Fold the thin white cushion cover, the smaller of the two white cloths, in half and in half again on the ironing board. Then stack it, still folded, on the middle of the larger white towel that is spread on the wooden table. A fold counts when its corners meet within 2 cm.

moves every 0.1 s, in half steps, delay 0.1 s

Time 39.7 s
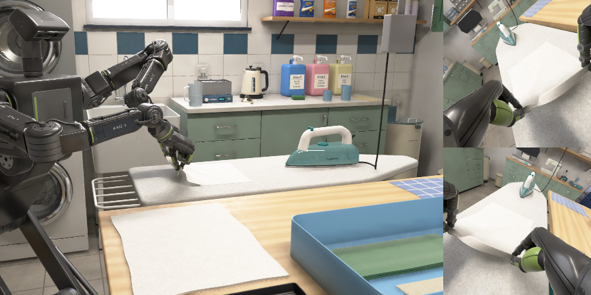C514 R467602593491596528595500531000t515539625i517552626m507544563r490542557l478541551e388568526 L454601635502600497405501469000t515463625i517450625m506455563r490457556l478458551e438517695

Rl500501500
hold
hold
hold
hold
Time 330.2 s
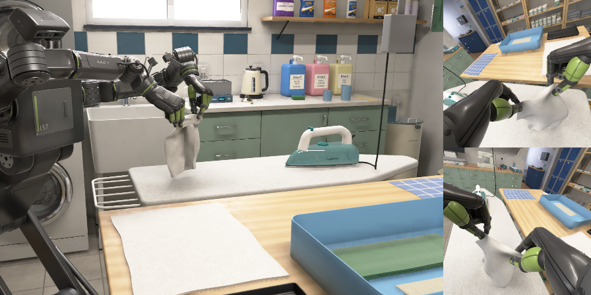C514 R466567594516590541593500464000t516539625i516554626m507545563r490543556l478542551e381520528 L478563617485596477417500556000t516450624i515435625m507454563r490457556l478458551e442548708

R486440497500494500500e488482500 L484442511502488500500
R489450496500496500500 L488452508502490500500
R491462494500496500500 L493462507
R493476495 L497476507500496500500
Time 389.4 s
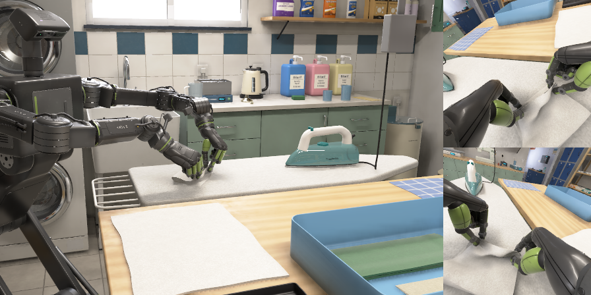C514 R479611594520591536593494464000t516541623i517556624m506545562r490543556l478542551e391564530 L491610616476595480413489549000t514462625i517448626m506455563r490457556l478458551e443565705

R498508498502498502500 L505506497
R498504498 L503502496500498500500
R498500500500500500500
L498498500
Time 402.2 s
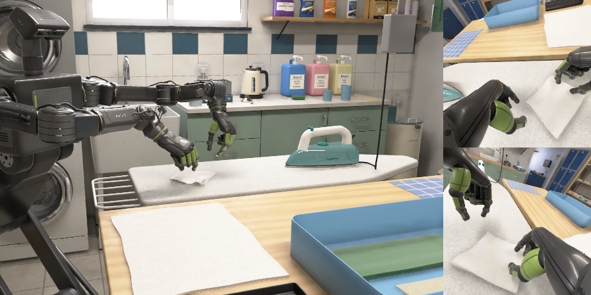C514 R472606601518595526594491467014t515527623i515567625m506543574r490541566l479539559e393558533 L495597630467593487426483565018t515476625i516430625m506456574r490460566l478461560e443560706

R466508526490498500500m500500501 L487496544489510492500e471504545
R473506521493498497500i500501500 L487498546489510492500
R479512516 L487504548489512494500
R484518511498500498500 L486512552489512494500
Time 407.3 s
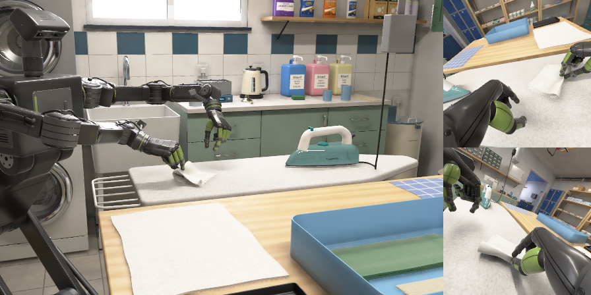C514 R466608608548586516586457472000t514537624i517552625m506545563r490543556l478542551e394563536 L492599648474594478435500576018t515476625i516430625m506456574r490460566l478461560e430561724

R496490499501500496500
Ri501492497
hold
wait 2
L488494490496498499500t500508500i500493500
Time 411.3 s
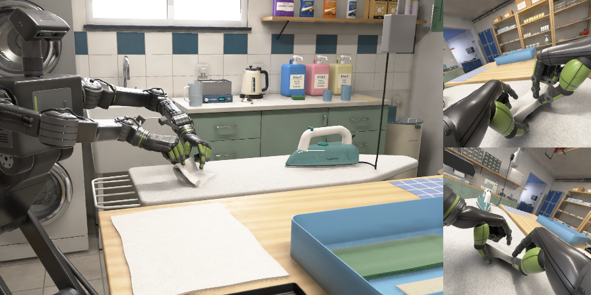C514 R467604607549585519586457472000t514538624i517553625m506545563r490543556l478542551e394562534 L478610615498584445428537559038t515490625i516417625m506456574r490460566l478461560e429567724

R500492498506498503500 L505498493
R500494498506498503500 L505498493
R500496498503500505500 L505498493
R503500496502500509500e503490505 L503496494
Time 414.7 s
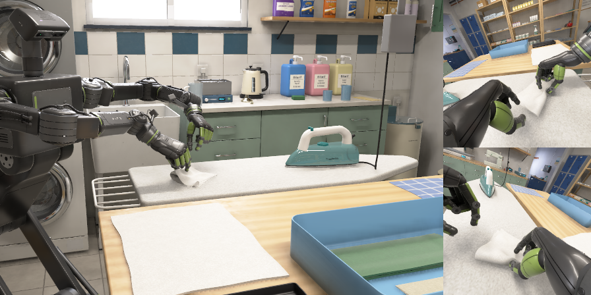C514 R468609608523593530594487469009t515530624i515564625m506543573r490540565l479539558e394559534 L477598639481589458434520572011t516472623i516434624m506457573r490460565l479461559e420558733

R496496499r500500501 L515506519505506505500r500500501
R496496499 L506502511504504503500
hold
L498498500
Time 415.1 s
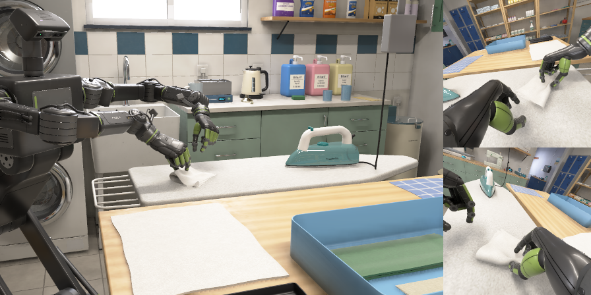C514 R467608608523593530594487469010t515529625i515564626m506543574r490540566l479539559e394559534 L481600644476589461436515575016t515475624i515431625m506457574r490460566l479461560e422559731

hold
R498496498
R499490496501498506500
R502482492501498515500
R504480489501498516500
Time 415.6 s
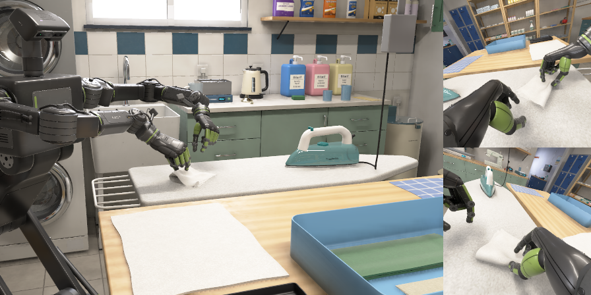C514 R467608608521593530594489469010t515529625i515564626m506543574r490540566l479539559e394559534 L481600644476589461436515575017t515476624i515431625m506457574r490460566l479461560e422559731

R507482485501498516500
R512488478502496521500e505480505
R518492471501496525500
R521496465501496527500
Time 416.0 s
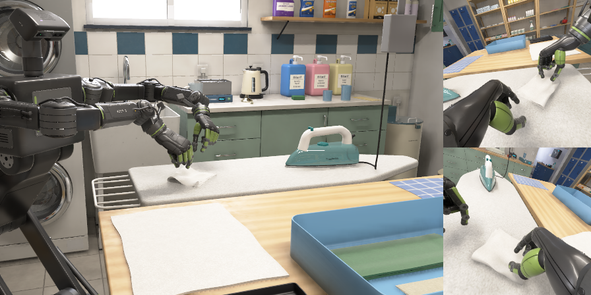C514 R469605604507595531596503471010t515529625i515564626m506543574r490540566l479539559e394554534 L481600644476589461436515575017t515476624i515431625m506457574r490460566l479461560e422559731

R521502465501496529500
R521508467501496527500
R518512469501496525500
R511514476501498518500
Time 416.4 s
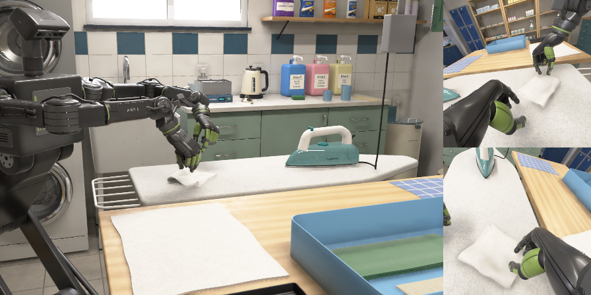C514 R473605597486594532594523474010t515529625i515564626m506543574r490540566l479539559e396554539 L481600644476589461436515575017t515476624i515431625m506457574r490460566l479461560e422559731

R503516484500500508500
R500518492500500502500
R497518495
R496510499
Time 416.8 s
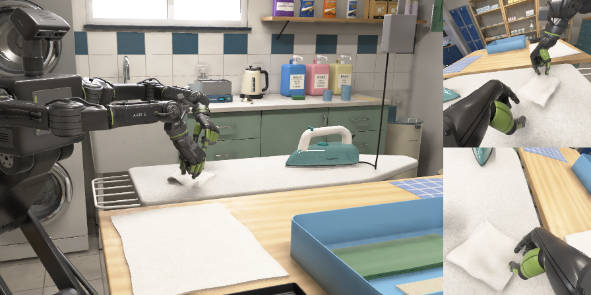C514 R475609593477592532591532475010t515529625i515564626m506543574r490540566l479539559e398556542 L481600644476589461436515575017t515476624i515431625m506457574r490460566l479461560e422559731

hold
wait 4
R496496497
hold
hold
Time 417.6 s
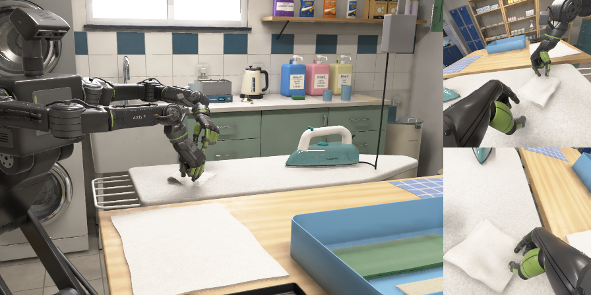C514 R475611593477592532592531475010t515529625i515564626m506543574r490540566l479539559e398557542 L481600644476589461436515575017t515476624i515431625m506457574r490460566l479461560e422559731

hold
R498502500
R498506500
hold
hold
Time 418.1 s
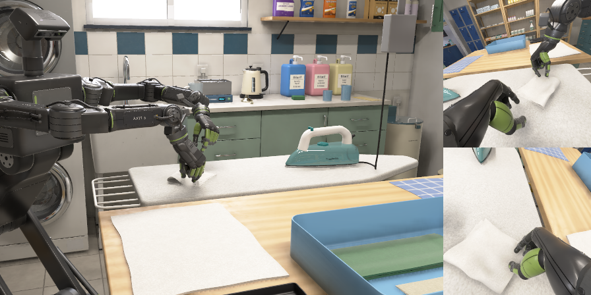C514 R475612593477592532592531475010t515529625i515564626m506543574r490540566l479539559e398558542 L481600644476589461436515575017t515476624i515431625m506457574r490460566l479461560e422559731

hold
R496500499
R496502499
R496502499
hold
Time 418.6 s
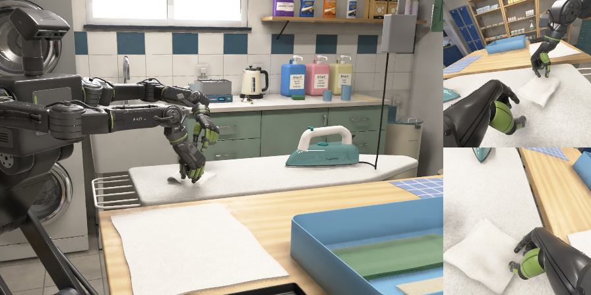C514 R475612593477592532592531475010t515529625i515564626m506543574r490540566l479539559e398558542 L481600644476589461436515575017t515476624i515431625m506457574r490460566l479461560e422559731

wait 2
R498500500
hold
R496500499
hold
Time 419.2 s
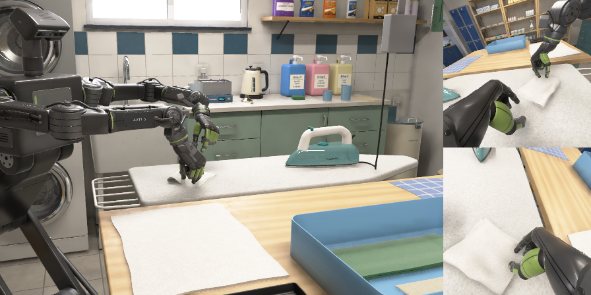C514 R475613593477592532592531475010t515529625i515564626m506543574r490540566l479539559e398558542 L481600644476589461436515575017t515476624i515431625m506457574r490460566l479461560e422559731

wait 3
R500498500
R504498501
R506498501
R508498502i499501500
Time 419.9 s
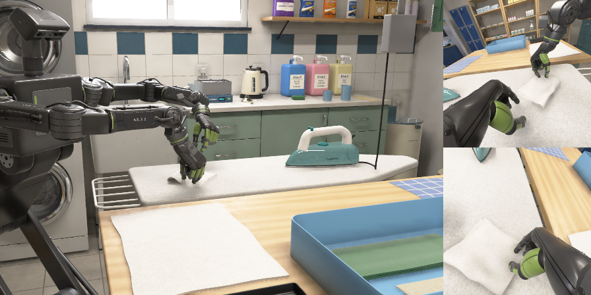C514 R475613593477592532592531475010t515529625i515564625m506543574r490540566l479539559e398558542 L481600644476589461436515575017t515476624i515431625m506457574r490460566l479461560e422559731

R508498502
R508498502
R510498502i499502500
R508498502
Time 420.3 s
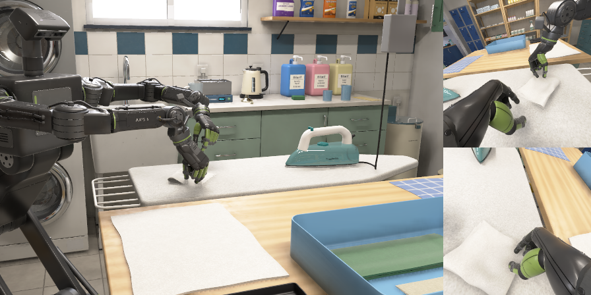C514 R478613594477592532592531475010t515529625i515563625m506543574r490540566l479539559e399559545 L481600644476589461436515575017t515476624i515431625m506457574r490460566l479461560e422559731

hold
R500498498i499502500
hold
hold
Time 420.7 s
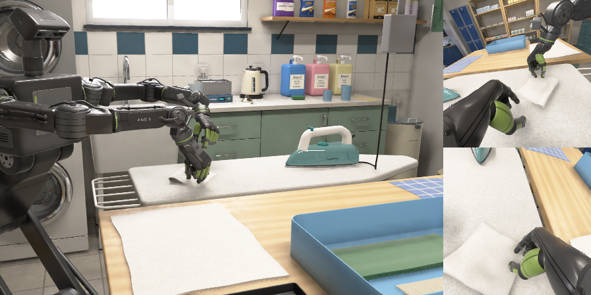C514 R479613594477592532592531475010t515529625i515563625m506543574r490540566l479539559e399559547 L481600644476589461436515575017t515476624i515431625m506457574r490460566l479461560e422559731

R496498499i499503501
R496492499501500496500
R496480499498500489500
R494470501495500483500t500490500i499512500e491476474
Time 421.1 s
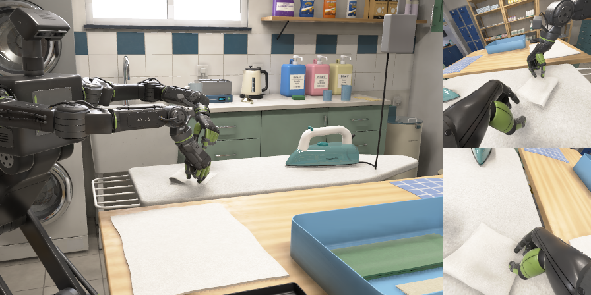C514 R479612594479592532592529475011t515529625i515566626m506543574r490540566l479539559e399559546 L481600644476589461436515575017t515476624i515431625m506457574r490460566l479461560e422559731

R487468504494502477500i500509500
R480470508493502472500
R473470513493502470500
R468476518493502470500
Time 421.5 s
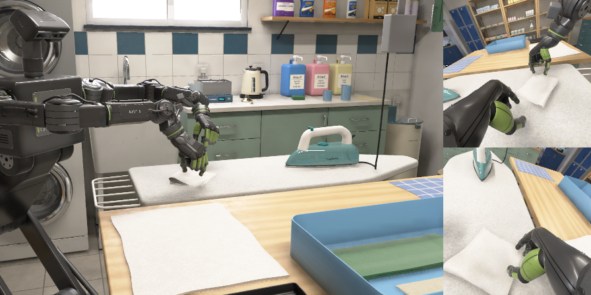C514 R477606595497596527596511473025t515520625i515575626m506543574r490540566l479539559e396554539 L481600644476589461436515575017t515476624i515431625m506457574r490460566l479461560e422560731

R463482521493502470500
R461488523492502470500
R459492525492502468500
R461496525493502470500
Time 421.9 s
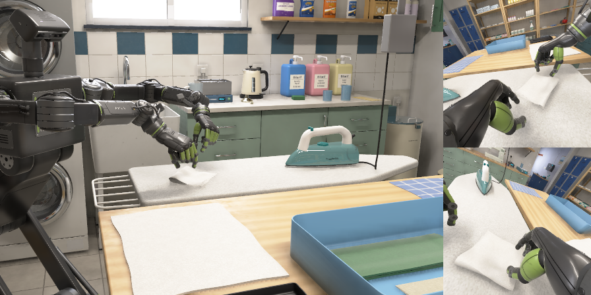C514 R471603600520596522595487471025t515519625i515575626m506543574r490540566l479539559e394551533 L481600644476589461436515575017t515476624i515431625m506457574r490460566l479461560e422560731

R461502523493500472500
R463508521493500474500e506516509
R468514520493500474500e508518514 Le500496500
R475518515492500476500
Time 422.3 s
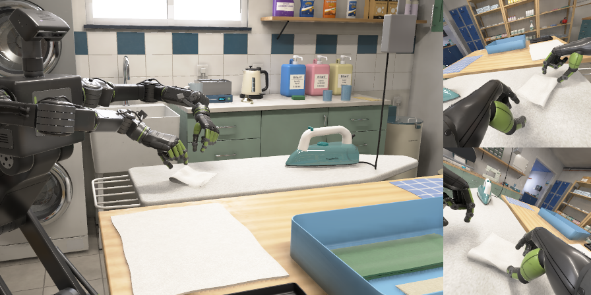C514 R464604605540590517590466472025t515519625i515575626m506543574r490540566l479539559e393554533 L481600644476589461436515575017t515476624i515431625m506457574r490460566l479461560e422559731

R482522511494500480500
R489520506496500487500
R496520501
R498516500
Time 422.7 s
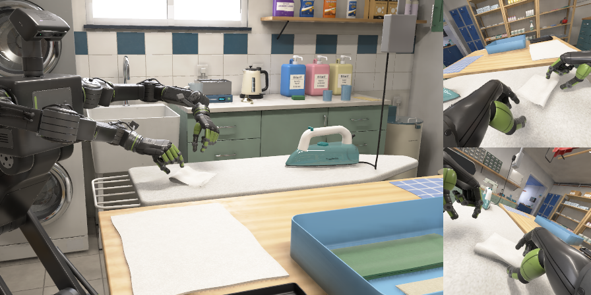C514 R461608607550585514585454474025t515519625i515575626m506543574r490540566l479539559e394559535 L481600644476589461436515575017t515476624i515431625m506457574r490460566l479461560e422559731

R498508500
hold
hold
hold
R498502498
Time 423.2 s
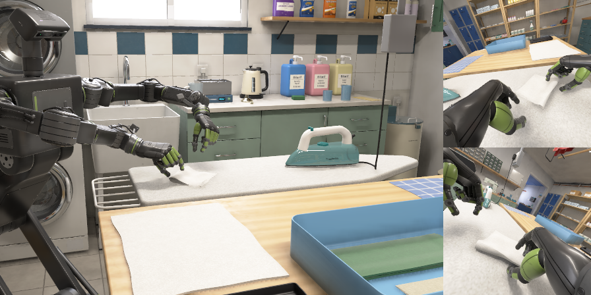C514 R461610607550585514585454474025t515519625i515575626m506543574r490540566l479539559e394561535 L481600644476589461436515575017t515476624i515431625m506457574r490460566l479461560e422559731

R500504498
hold
R498500500
hold
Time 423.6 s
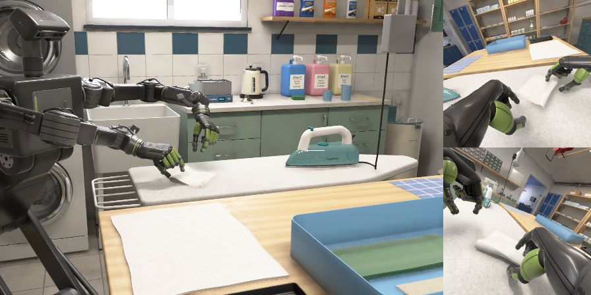C514 R462611607550585514585454474025t515519625i515575626m506543574r490540566l479539559e394561535 L481600644476589461436515575017t515476624i515431625m506457574r490460566l479461560e422559731

hold
hold
R498500500
hold
R496500499
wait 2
R502498498
R507496497t500499500
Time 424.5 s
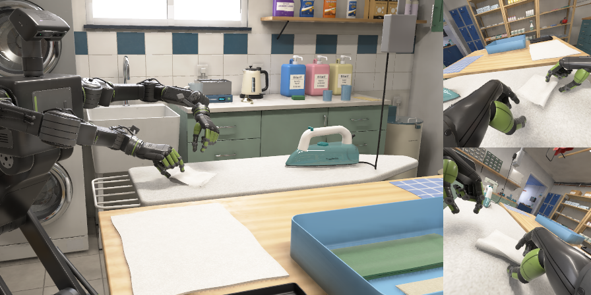C514 R461611607550585514585454474024t515520625i515575626m506543574r490540566l479539559e394562535 L481600644476589461436515575017t515476624i515431625m506457574r490460566l479461560e422559731

R509496496e503490505
R507496495e503490505
R507496495e502496502
R505498495
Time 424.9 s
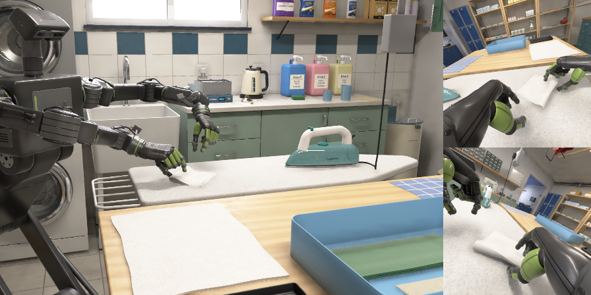C514 R464611606550585514585454474025t515519625i515575626m506543574r490540566l479539559e395560536 L481600644476589461436515575017t515476624i515431625m506457574r490460566l479461560e422559731

R507498495
R507498495
R507498497
R507498497
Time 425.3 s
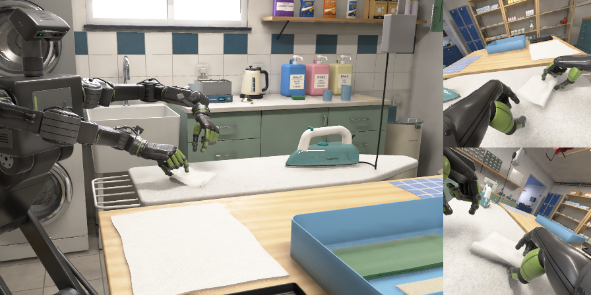C514 R466611605550585514585454474025t515519625i515575626m506543574r490540566l479539559e395561535 L481600644476589461436515575017t515476624i515431625m506457574r490460566l479461560e422559731

R507498497
R507498495
R507498495
R505496497
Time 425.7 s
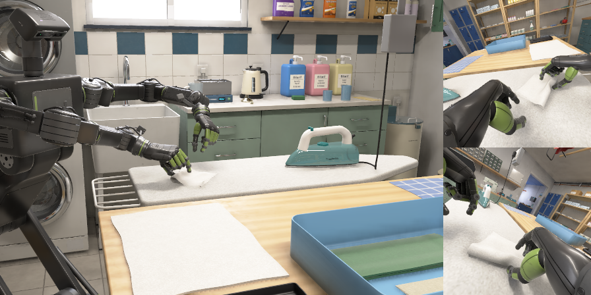C514 R468611605550585514585454474025t515519625i515575626m506543574r490540566l479539559e395561536 L481600644476589461436515575017t515476624i515431625m506457574r490460566l479461560e422559731

R502496498
hold
hold
hold
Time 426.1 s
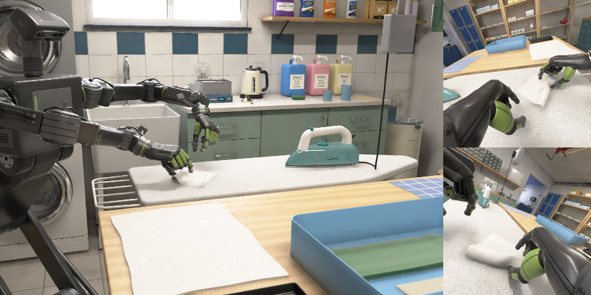C514 R469611605550585514585454474025t515519625i515575626m506543574r490540566l479539559e395561536 L481600644476589461436515575017t515476624i515431625m506457574r490460566l479461560e422559731

R498500498502500511500t500506500i500493500
R498502498506500522500
R498502498509500526500e500482498
R496502499509500526500t500504499i500495499
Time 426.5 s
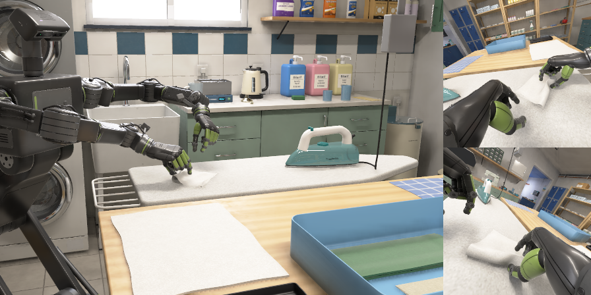C514 R468612605541590516589464472018t515524625i515569626m506543574r490540566l479539559e395560535 L481600644476589461436515575017t515476624i515431625m506457574r490460566l479461560e422559731

R498500500508500524500t500501500i500499500
R500502500508500522500
R502500498506500520500i500501500
R500500498505500515500e503486505
